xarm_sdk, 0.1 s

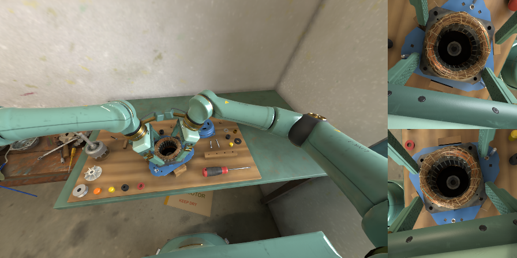R 457 29 92, -8 50 -86, 99 15 -1, 110. L 449 97 90, 5 -33 -94, -99 -15 0, 110. Base. Camera 163 -9 523, 65 -7 -75, -11 -99 0
right.set_servo_cartesian([456.8, 28.8, 92.2, -179.6, -30.4, 98.2])
right.set_gripper_position(850)
left.set_servo_cartesian([449.1, 97.0, 89.5, -179.8, -19.8, -81.3])
left.set_gripper_position(850)
base.move(0.0, 0.0, 0.0)

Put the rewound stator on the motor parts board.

right.set_servo_cartesian([457.3, 28.8, 91.7, -179.7, -30.4, 98.2])
left.set_servo_cartesian([449.0, 97.0, 90.0, -179.7, -19.8, -81.3])
base.move(-0.1, 0.0, 0.0)
